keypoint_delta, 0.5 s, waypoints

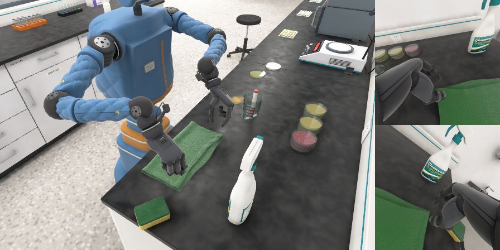R -53 608 510, 2 100 -1, 70 -2 -72, 17, tips 17 23 123, 26 70 125, 6 43 75, -13 40 67. L 110 610 750, -24 88 -40, -92 -8 39, 17, tips 17 -23 124, 26 -69 125, 6 -43 75, -13 -40 67. Camera 693, -1 64 77, 100 2 0

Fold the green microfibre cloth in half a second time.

R512501516494501500506501501t500498500i500502500m500500500r500500500 L492500499499505514503502502t500502500i500498500m500500500r500500500
